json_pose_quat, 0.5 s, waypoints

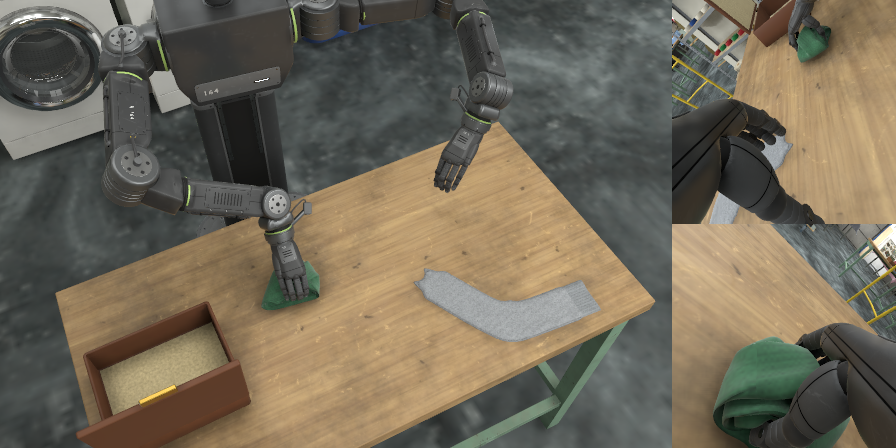R 508 13 25, 2 0 -100, 100 5 2, 58, tips 13 4 104, 18 75 105, 4 74 105, -11 75 102, -24 76 91. L 430 399 168, 0 0 -100, -54 84 0, 79, tips 13 7 104, 18 -85 105, 3 -85 105, -11 -86 102, -23 -84 88. Base. Camera 1287 -103 1309, -57 15 -81, 30 95 -3
{"right": {"position": [0.508, 0.013, 0.025], "rotation": [0.009, 0.687, 0.726, 0.007], "gripper": 0.058, "thumb": [0.013, 0.004, 0.104], "index": [0.018, 0.075, 0.105], "middle": [0.004, 0.074, 0.105], "ring": [-0.011, 0.075, 0.102], "little": [-0.024, 0.076, 0.091]}, "left": {"position": [0.430, 0.399, 0.168], "rotation": [0.001, -0.283, 0.959, 0.000], "gripper": 0.079, "thumb": [0.013, 0.007, 0.104], "index": [0.018, -0.085, 0.105], "middle": [0.003, -0.085, 0.105], "ring": [-0.011, -0.086, 0.102], "little": [-0.023, -0.084, 0.088]}, "base": [0.000, 0.000, 0.000]}

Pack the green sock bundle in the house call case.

{"right": {"position": [0.508, 0.013, 0.049], "rotation": [0.009, 0.688, 0.726, 0.007], "little": [-0.023, 0.077, 0.092]}, "left": {"position": [0.430, 0.399, 0.169], "thumb": [0.013, 0.006, 0.104], "middle": [0.003, -0.084, 0.105], "ring": [-0.011, -0.085, 0.102], "little": [-0.024, -0.085, 0.088]}, "base": [0.000, -0.001, 0.000]}
